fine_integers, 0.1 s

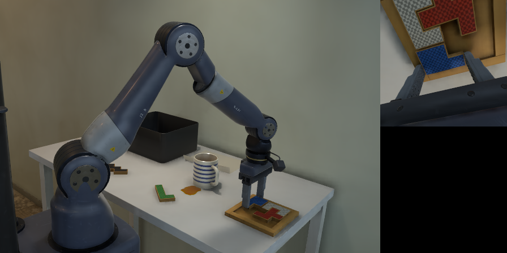R 499 -208 26, 0 0 -100, -100 0 0, 70. Base. Camera -377 -680 534, 74 61 -29, 65 -76 5
49912,-20806,2627,22212,-22170,22,7048,0,0,0

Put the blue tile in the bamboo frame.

49905,-20805,2574,22215,-22168,21,6696,3,9,6
